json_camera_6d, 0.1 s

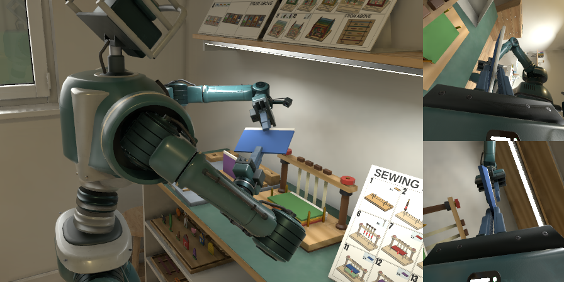R 143 33 1200, 40 -72 57, -38 -69 -62, 5. L 174 -32 1254, 0 66 -75, -38 -69 -62, 19. Base. Camera 615, 2 -95 -30
{"right": {"position": [0.143, 0.033, 1.200], "rotation": [-0.838, -0.029, 0.544, -0.376, -0.693, -0.616], "gripper": 0.005}, "left": {"position": [0.174, -0.032, 1.254], "rotation": [0.926, -0.284, -0.249, -0.378, -0.691, -0.617], "gripper": 0.019}, "base": [0.000, 0.000, 0.000]}

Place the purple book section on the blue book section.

{"right": {"position": [0.142, 0.039, 1.193], "rotation": [-0.825, -0.061, 0.561, -0.360, -0.710, -0.606], "gripper": 0.000}, "left": {"position": [0.172, -0.037, 1.267], "rotation": [0.918, -0.293, -0.268, -0.397, -0.673, -0.624], "gripper": 0.019}, "base": [0.000, 0.000, 0.000]}
